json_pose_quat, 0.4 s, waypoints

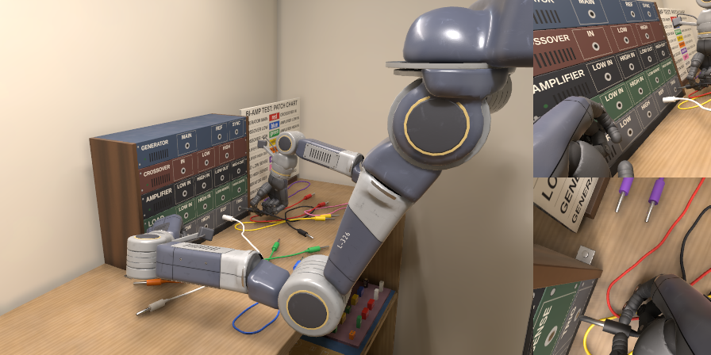R 629 -251 853, 38 65 -65, 0 -71 -71, 2, tips 18 34 106, 19 57 108, 6 45 62, -10 43 56, -22 42 51. L 612 67 887, 16 -63 -76, -61 54 -58, 11, tips 17 -28 107, 18 -66 108, 6 -43 74, -10 -40 66, -21 -39 59. Base. Camera 5 737 1311, 49 -83 -28, -86 -51 -1
{"right": {"position": [0.629, -0.251, 0.853], "rotation": [0.376, -0.906, 0.076, -0.178], "gripper": 0.002, "thumb": [0.018, 0.034, 0.106], "index": [0.019, 0.057, 0.108], "middle": [0.006, 0.045, 0.062], "ring": [-0.010, 0.043, 0.056], "little": [-0.022, 0.042, 0.051]}, "left": {"position": [0.612, 0.067, 0.887], "rotation": [0.041, 0.331, -0.877, 0.346], "gripper": 0.011, "thumb": [0.017, -0.028, 0.107], "index": [0.018, -0.066, 0.108], "middle": [0.006, -0.043, 0.074], "ring": [-0.010, -0.040, 0.066], "little": [-0.021, -0.039, 0.059]}, "base": [0.000, 0.000, 0.000]}

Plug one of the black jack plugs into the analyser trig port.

{"right": {"position": [0.637, -0.252, 0.853], "gripper": 0.001, "thumb": [0.019, 0.041, 0.103], "index": [0.020, 0.049, 0.103], "ring": [-0.010, 0.044, 0.055], "little": [-0.021, 0.042, 0.051]}, "left": {"position": [0.611, 0.067, 0.887], "rotation": [0.042, 0.331, -0.876, 0.347], "index": [0.017, -0.066, 0.108]}}
